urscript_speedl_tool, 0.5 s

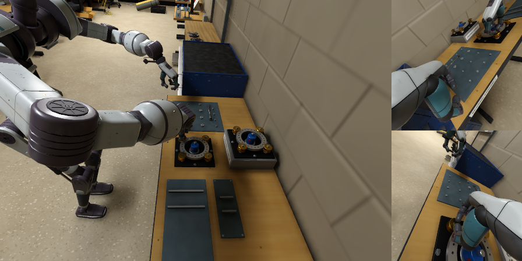R -6 704 734, 0 100 -2, 24 2 97, 0, tips 25 44 133, 28 71 136, 9 55 80. L -117 649 1124, 0 100 0, -93 0 37, 9, tips 24 -37 133, 27 -79 135, 8 -54 93. Base. Camera 1554, 6 66 75, 100 -8 0

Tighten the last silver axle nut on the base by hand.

speedl(in_tool([0.001, -0.003, 0.000, 0.00, 0.01, 0.80]), a=5) # right
rq_move(255) # right
set_thumb([0.000, 0.000, 0.000]) # right
set_index([0.000, 0.000, 0.000]) # right
set_middle([0.000, 0.000, 0.000]) # right
speedl(in_tool([0.000, 0.000, 0.000, 0.00, 0.00, 0.00]), a=5) # left
rq_move(236) # left
set_thumb([0.000, 0.000, 0.000]) # left
set_index([0.000, 0.000, 0.000]) # left
set_middle([0.000, 0.000, 0.000]) # left
set_base([0.000, 0.000, 0.000])
